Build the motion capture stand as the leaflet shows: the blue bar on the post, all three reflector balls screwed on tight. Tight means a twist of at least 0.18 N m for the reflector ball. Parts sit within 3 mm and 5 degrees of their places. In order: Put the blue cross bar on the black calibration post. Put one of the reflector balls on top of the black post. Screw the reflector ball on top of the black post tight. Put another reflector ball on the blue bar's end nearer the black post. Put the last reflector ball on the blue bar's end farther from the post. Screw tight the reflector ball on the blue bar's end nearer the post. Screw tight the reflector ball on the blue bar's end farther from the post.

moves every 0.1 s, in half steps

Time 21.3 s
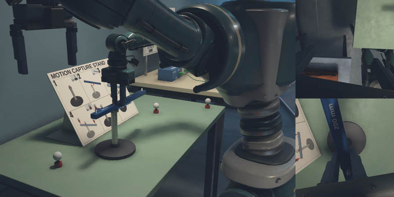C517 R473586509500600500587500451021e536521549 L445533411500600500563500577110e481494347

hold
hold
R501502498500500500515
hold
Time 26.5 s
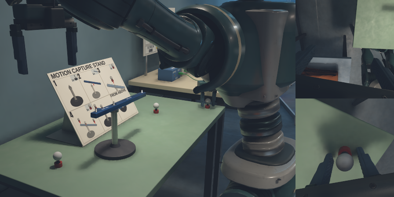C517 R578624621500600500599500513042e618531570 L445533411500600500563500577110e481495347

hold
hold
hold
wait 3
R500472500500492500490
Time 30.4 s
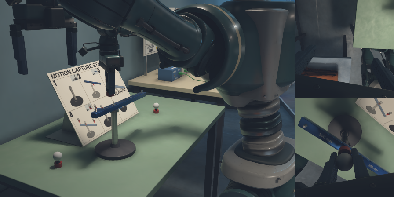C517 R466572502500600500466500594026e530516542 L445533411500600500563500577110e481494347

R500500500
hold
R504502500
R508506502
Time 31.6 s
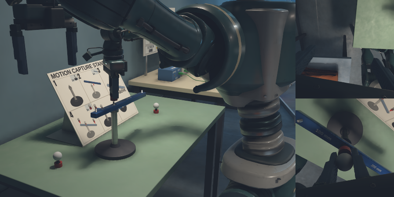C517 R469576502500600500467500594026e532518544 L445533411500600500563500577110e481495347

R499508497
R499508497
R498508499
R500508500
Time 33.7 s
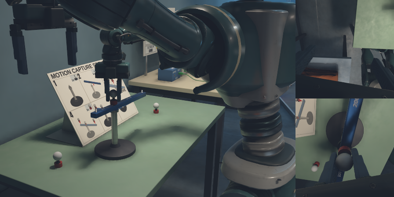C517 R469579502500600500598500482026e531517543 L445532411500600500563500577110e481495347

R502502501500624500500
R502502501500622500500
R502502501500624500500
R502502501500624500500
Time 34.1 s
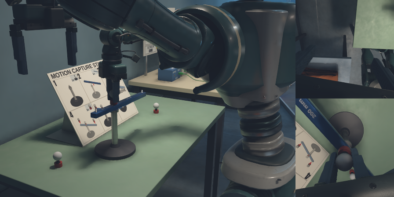C517 R469579502500600500557500418026e531516543 L445533411500600500563500577110e481495347

R500502500500622500500
R502502501498622499500
R503502499500622500500
R503502499500624500500
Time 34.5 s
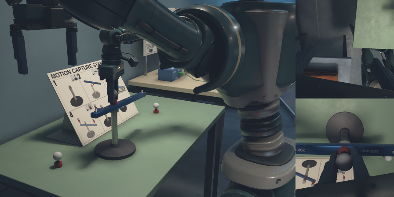C517 R469579502500600500462500407026e531515543 L445533411500600500563500577110e481495347

R501502498498624499500
R503502499498624499500
R503502499500622500500
R504502497500622500500
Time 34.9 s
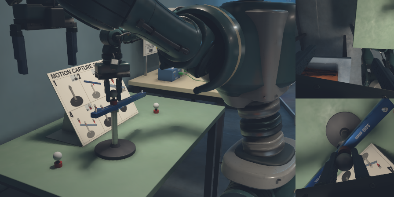C517 R469579502500600500404500471026e531513543 L445533411500600500563500577110e481495347

R502502496500622500500
R502502496500622500500
R502502496500608500500
R502502496500524500500
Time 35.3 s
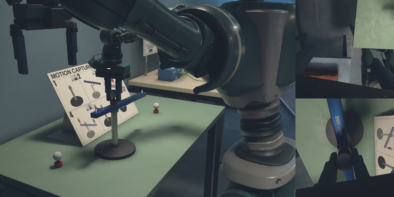C517 R469579502500600500414500552026e531512542 L445532411500600500563500577110e481495347

R499502497500434500515
R499502497500386500507
R498500499500374500500
R499500502500374500500
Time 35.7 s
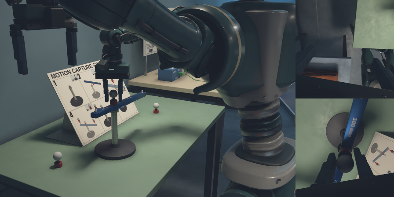C517 R469580501500600500400500491033e531514542 L445533411500600500563500577110e481495347

R499502502500376500500
R500500500500376500500
R500500500500374500500
R500500500500374500500
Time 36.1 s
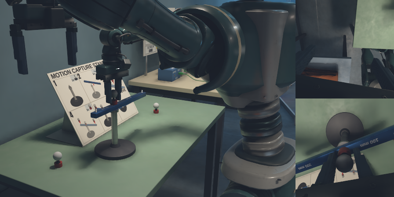C517 R469580502500600500446500416033e531516543 L445532411500600500563500577110e481495347

R500500500500376500500
R500500500500376500500
R501500498500376500500
R501500498498376499500e500498500
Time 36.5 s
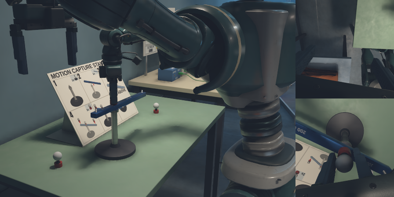C517 R469580502500600500531500405033e531517543 L445532411500600500563500577110e481495347

R500500500498376499500
R500500500500376500500
R500500500500374500500
R500500500500374500500
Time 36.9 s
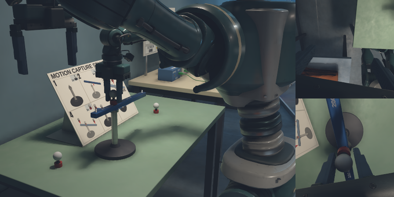C517 R469580502501600500594500465033e531517543 L445533411500600500563500577110e481495347

R500500500500376500500
R502500501500376500500
R501500503500376500500
R499500502500374500500
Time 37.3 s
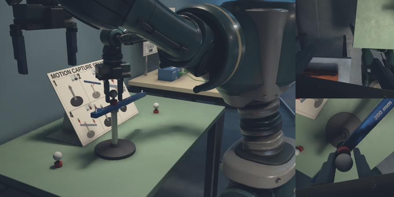C517 R469580502500600500586500551033e531518543 L445533411500600500563500577110e481495347

R498500499500376500500
R499500497500376500500
R501500498500376500500
R500500500500374500500
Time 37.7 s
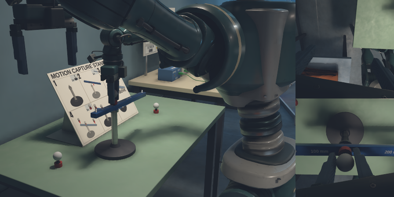C517 R469580502500600500514500599033e532519544 L445533411500600500563500577110e481495347

R499500502500384500500
R499500502501424498500
R502500501501470498500
hold
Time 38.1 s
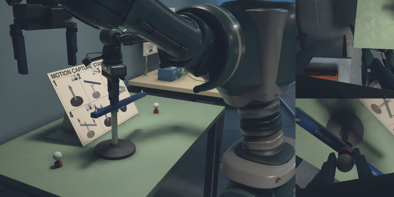C517 R469580502500600500459500591033e531520543 L445533411500600500563500577110e481495347

hold
R497500501500550500488
R497500501500600500500
R500500500500624500500
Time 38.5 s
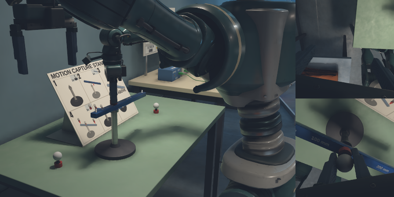C517 R469580502500600500492500600028e531520543 L445532411500600500563500577110e481495347

R501502498500624500500
R501502498500624500500
R500502500500624500500
R500500500500626500490
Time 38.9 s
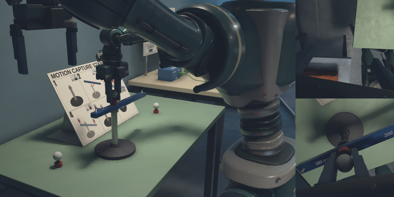C517 R469580502500600500564500577027e531519543 L445532411500600500563500577110e481494347

R500500500500626500500e502490501
R500500500500626500500
R500500500500624500500
R500500500500624500500
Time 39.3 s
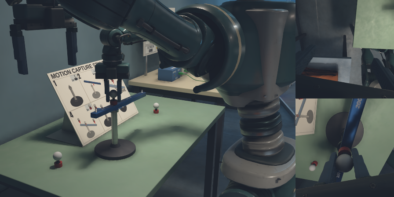C517 R469580502500600500599500486027e531518543 L445533411500600500563500577110e481495347

R500500500500624500500
R500500500501626498500
R501500498501626498500
R501500498500624500500
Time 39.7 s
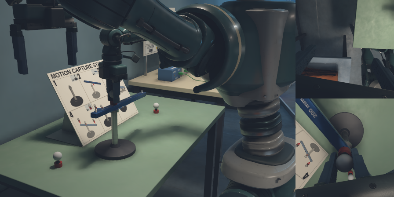C517 R469580502500600500551500414027e531517543 L445532411500600500563500577110e481495347

R501500498500624500500
R501500498500624500500
R501502498500626500500
R501502498500626500500
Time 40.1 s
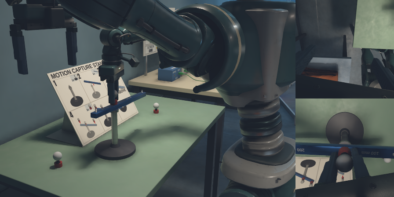C517 R469580502500600500465500406027e531516543 L445532411500600500563500577110e481495347

R501500498500624500500e499488497
R501502498500624500500
R501502498500624500500
R501502498500626500500
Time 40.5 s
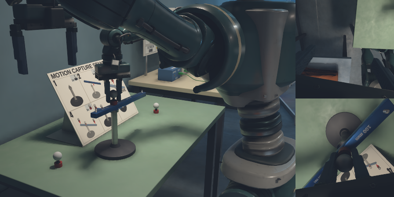C517 R469580502500600500405500469027e531514543 L445532411500600500563500577110e481495347

R501502498500626500500
R499502497500624500500
R501504498500608500500
R501502498500526500500
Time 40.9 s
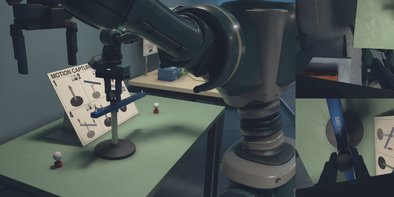C517 R469580502500600500415500552027e531512542 L445532411500600500563500577110e481495347

R501502498500434500514
R501502498500384500507
R501502498500374500500
R500500500500374500500
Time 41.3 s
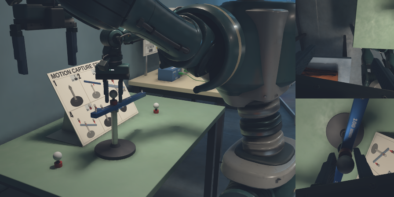C517 R469580501500600500400500491034e531514542 L445533411500600500563500577110e481495347

R501498503500374500500
R499498502500376500500
R500500500500376500500
R500502500500376500500
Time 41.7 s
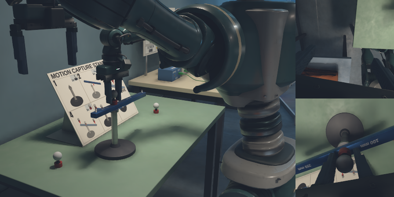C517 R469580501500600500445500416034e531516543 L445532411500600500563500577110e481495347

R500500500500376500500
R499500502500374500500
R499500502500374500500
R500502500500376500500
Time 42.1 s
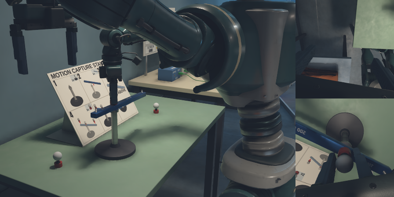C517 R469580502500600500532500405034e531517543 L445532411500600500563500577110e481495347

R502500501500376500500
R500500500500376500500
R500500500500374500500
R501500498498376499500
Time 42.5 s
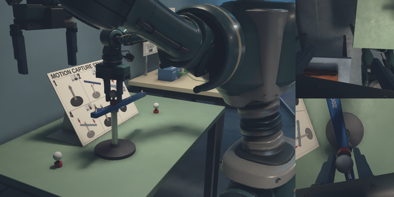C517 R469580502500600500594500465034e531518543 L445532411500600500563500577110e481495347

R500500500498376499500
R499500502500374500500
R500500500500376500500
R501500498500374500500
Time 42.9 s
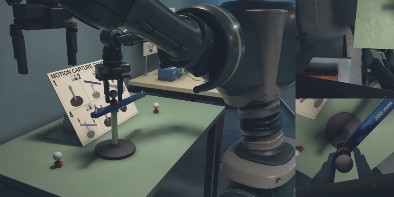C517 R469580502500600500586500551034e531519543 L445533411500600500563500577110e481495347

R500500500500374500500
R500500500500376500500
R499500502500376500500
R500502500500374500500
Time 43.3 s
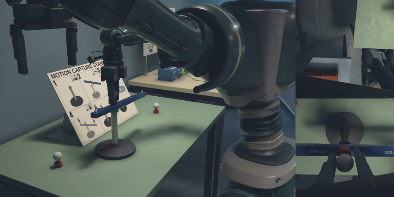C517 R469580502500600500513500599034e532520544 L445533411500600500563500577110e481495347

R502502501500384500500
R502500501500426500500
R500500500500470500500
hold
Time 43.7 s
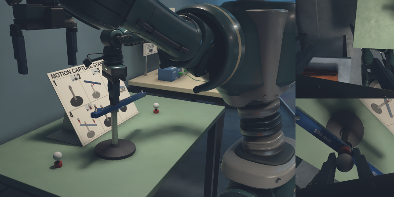C517 R469580502500600500459500591034e532521544 L445532411500600500563500577110e481495347

hold
R500500500500550500488
R500498500500600500500e500490500
R501498498500624500500
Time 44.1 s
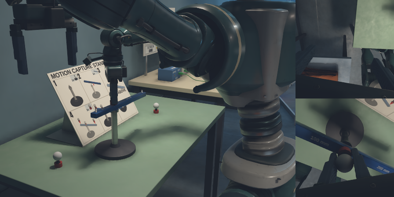C517 R469580502500600500491500600028e532520544 L445532411500600500563500577110e481494347

R501498498500626500500
R500498500500624500500
R500498500500624500500
R500498500500624500490
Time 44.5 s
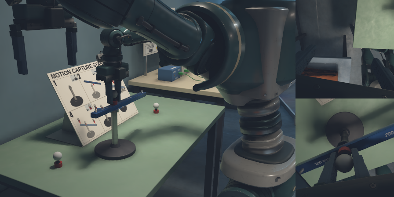C517 R469580502500600500572500569027e531519544 L445533411500600500563500577110e481494347

R500498500500624500500
R500498500500626500500
R503498499500626500500e497488496
R503498499500624500500
